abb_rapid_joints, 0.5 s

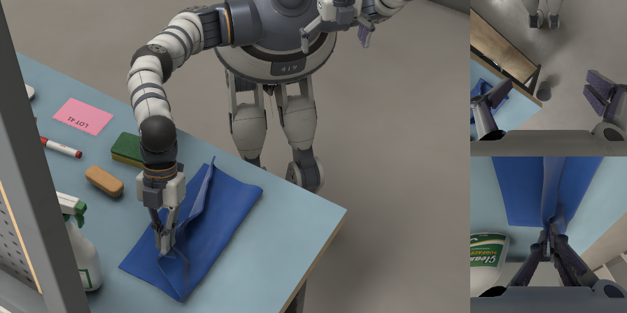R joints 142 34 63 38 -73 -81 33, 622 -404 973, 38 -8 -92, 51 85 14, 3. L joints 167 18 90 89 -38 -105 79, 280 38 1093, 0 0 -100, 0 100 0, 120. Torso joints 373. Camera 1491 -454 2233, -63 14 -76, 22 98 0
T_ROB_R: MoveAbsJ [142.5,33.9,63.2,37.8,-72.9,-80.7,33.2], vmax, fine, tool0;
T_ROB_R: g_MoveTo 3.2;
T_ROB_L: MoveAbsJ [167.2,18.0,90.2,88.9,-37.6,-105.3,78.6], vmax, fine, tool0;
T_ROB_L: g_MoveTo 120.0;
Set_torso [372.9];

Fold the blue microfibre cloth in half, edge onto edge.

T_ROB_R: MoveAbsJ [140.1,40.6,61.6,44.1,-77.3,-76.1,43.1], vmax, fine, tool0;
T_ROB_R: g_MoveTo 0.8;
T_ROB_L: MoveAbsJ [167.5,17.9,90.3,88.5,-37.6,-105.6,78.6], vmax, fine, tool0;
Set_torso [371.5];
